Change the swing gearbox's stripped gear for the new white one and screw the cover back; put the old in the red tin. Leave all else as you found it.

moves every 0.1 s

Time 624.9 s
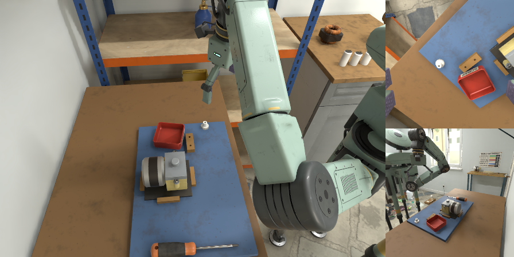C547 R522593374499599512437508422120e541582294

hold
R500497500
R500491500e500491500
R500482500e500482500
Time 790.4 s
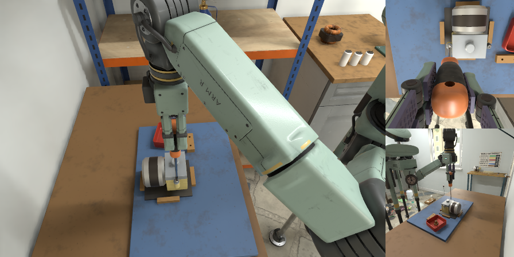C547 R494593334500600500482500598031e553570276

R499499502500444500500e515477504
R498500501500442500500e511483504
R498500501500442501500e505490503
R498500502500442501500e500498501
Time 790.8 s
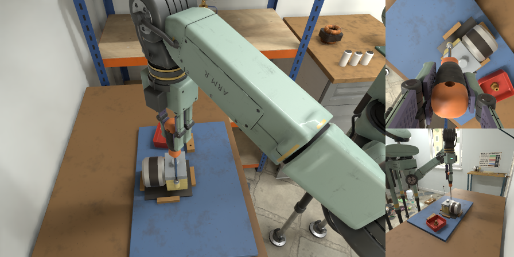C547 R494593335500600500413500550031e557563278

R498499501500442500500e497501501
R498500501500443500500e498500502
R497500500500443500500e499500502
R498499499500443500500e499500501
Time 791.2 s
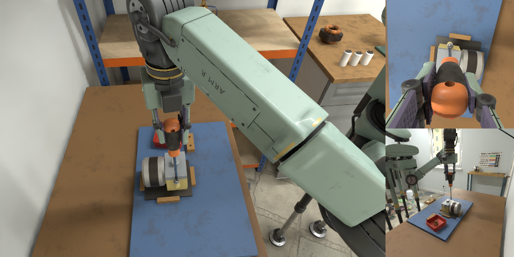C547 R492593335500600500405500468031e556563279

R498499498500443500500e499500500
R498500498500441500500e500500500
R498500498500443500500e501500500
R499500498500442500500e500501499
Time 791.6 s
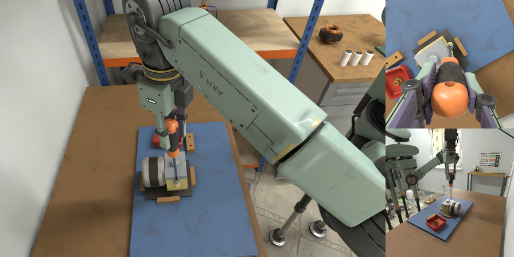C547 R492593334500600500464500407031e556563279

R500500498500442500500e500501499
R500500497500443500500e502498499
R501499497500443500500e502499499
R502499498500442500500e502500499
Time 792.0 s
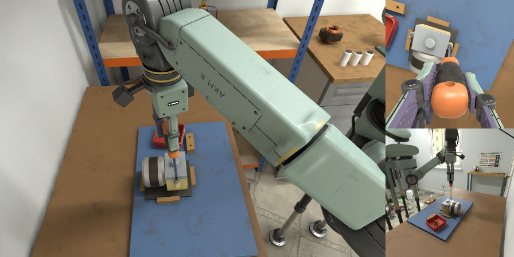C547 R492593333500600500547500412031e556563278

R502500498500441500500e501501499
R502500498500441500500e501500499
R502500499500442500500e502499499
R502501500500446500500e499502498
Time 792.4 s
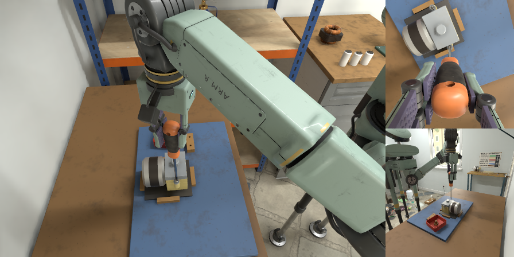C547 R493593332500600500598500479031e557563278

R502503500500465499500
R501506500
R500506500
R499505500500504500500
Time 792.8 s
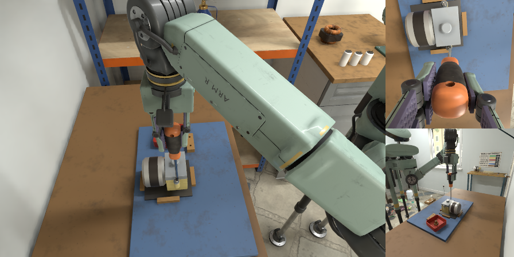C547 R493594332500600500600500498031e557563277

R498505500500525500500e492514497
R497505500500547500500e489517497
R496505501500557500500e489517498
R497505501501559500500
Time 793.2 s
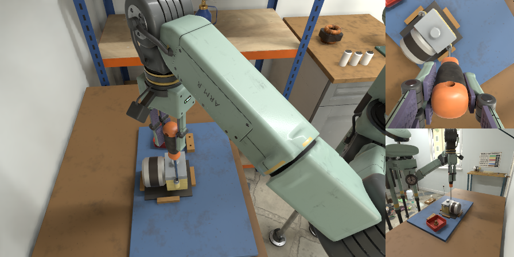C547 R492594333500600499577499437031e553568277

R497505502501560500500e491514499
R498505502501561500500e494509499
R499505503501560500500e499503499
R499505503501559500500e498504499
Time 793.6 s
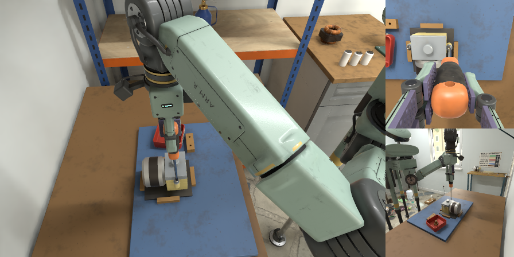C547 R492594334500600499500499400031e551571277

R499505503501560499500e500502499
R500505503501561499500e497506499
R501505503501560499500e500504498
R502505502501561499500e500504498
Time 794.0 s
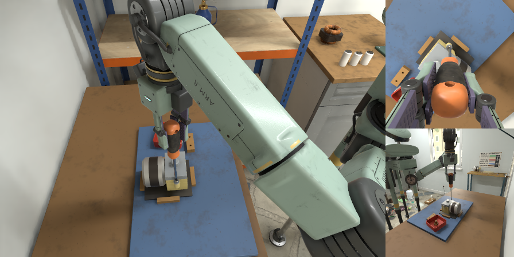C547 R492594335499600499422498437031e550571278

R502505501501560498500e500504497
R502505501501559498500e501502497
R502505501501559498500e500504498
R503505500501561498500e501502498
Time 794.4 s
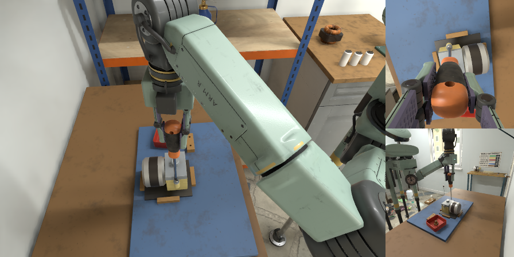C547 R493594335499600499402499520031e551572277

R502505499500561498500e500505497
R502505498500561498500e501503497
R502505498500559498500e503499498
R501505498500560499500e501502498
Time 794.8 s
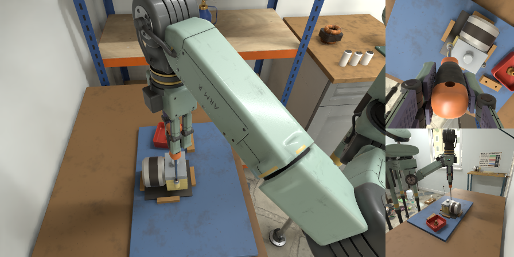C547 R494595334500600500454500589031e552572276

R501502498500560500500e502501498
R500502498500556500500e499505498
R500502498500536500500
hold
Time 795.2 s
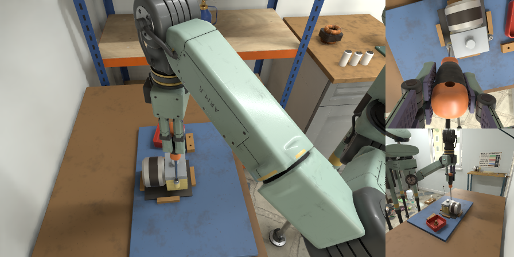C547 R494595333500600499516501599031e551573276

R499502500501503500500
hold
hold
hold
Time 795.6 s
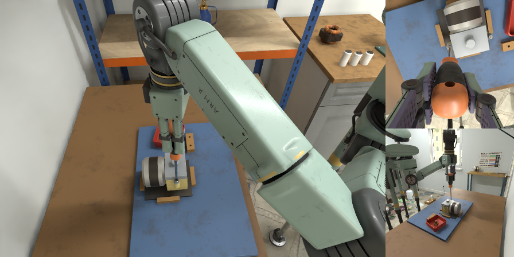C547 R494595333500600500517500599031e551573276

hold
R499501500500499500500
R500497501500494500500
R500493501500486500500
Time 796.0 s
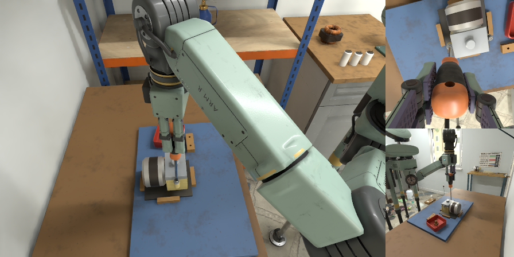C547 R494594334500600499511501599031e551573276

R500493502501470500500
R500497502501454500500
R500500502500447500500
R499500502500445500500e514477505
